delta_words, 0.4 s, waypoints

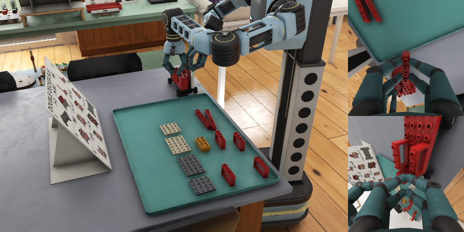R 54 637 1442, -49 70 -52, 71 67 23, 0, tips 19 -4 131, 19 6 130, -19 4 131, -19 -6 131. L -11 607 1347, 2 100 1, -99 2 11, 9, tips 18 12 129, 19 -13 130, -19 -14 130, -19 11 130. Base. Camera 1510, -2 52 85, 100 3 0

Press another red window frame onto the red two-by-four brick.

R down 2 tipaway 0 open 1t500513493i500482490m500481489r500519489 L left 20 away 40 cw 20 close 9t500479490i500534478m500534479r500467478 B500500500
